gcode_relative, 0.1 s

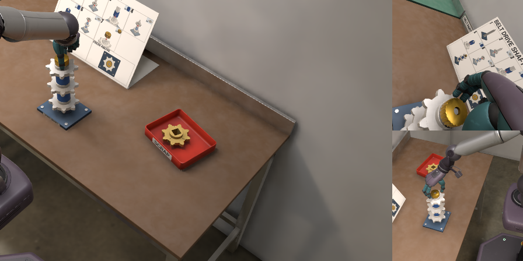R 505 137 237, -1 -1 -100, 73 68 -1, 55, tips 15 12 124, 24 82 125, 6 81 125, -10 40 66, -21 40 59. Camera -409 -765 1320, 63 28 -73, 54 -83 15

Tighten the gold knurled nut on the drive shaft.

G91 G1 X0.5 Y0.2 Z-0.5 A0.0 B-0.1 C9.8 S54.7
